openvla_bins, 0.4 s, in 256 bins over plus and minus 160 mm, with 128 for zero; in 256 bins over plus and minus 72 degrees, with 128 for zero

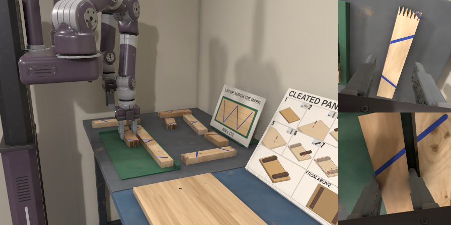R -169 93 1293, 0 96 28, 93 -10 35, 42. L -276 -36 1457, 0 96 28, -37 -26 89, 58. Base. Camera 477, 0 -96 -28

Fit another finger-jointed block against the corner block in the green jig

128 131 129 128 128 128 155 128 128 128 128 128 128 156 128 128 128
